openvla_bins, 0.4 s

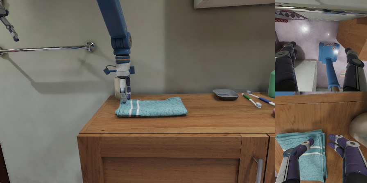R -53 27 827, 5 98 20, 7 -20 98, 37, tips 0 -27 145, 12 26 147, -12 26 147. L -596 -228 844, 5 97 25, 99 -2 -11, 126, tips 0 75 145, 12 -74 147, -12 -74 147. Camera 267, -5 -97 -25

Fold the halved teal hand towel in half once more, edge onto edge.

128 110 125 128 128 128 75 128 128 128 128 128 128 128 128 128 128 128 128 128 128 128 255 128 128 128 128 128 128 128 128 128
